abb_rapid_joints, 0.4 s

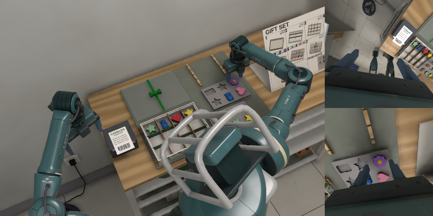R joints 84 81 -92 77 -89 82 16, 412 -575 923, 0 0 -100, -35 -94 0, 56. L joints 116 32 -89 83 -69 107 -126, 477 158 1189, 0 0 -100, 0 -100 0, 110. Torso joints 404. Base. Camera -156 323 2147, 46 -36 -81, -69 -72 -7
T_ROB_R: MoveAbsJ [84.2,81.2,-91.9,76.7,-89.0,82.1,16.0], vmax, fine, tool0;
T_ROB_R: g_MoveTo 56.2;
T_ROB_L: MoveAbsJ [116.4,32.1,-88.9,82.5,-69.1,107.4,-126.0], vmax, fine, tool0;
T_ROB_L: g_MoveTo 110.0;
Set_torso [403.6];
Set_base [0.0,0.0,0.0];

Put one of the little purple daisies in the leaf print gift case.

T_ROB_R: MoveAbsJ [81.3,80.4,-93.0,75.5,-88.4,78.4,14.9], vmax, fine, tool0;
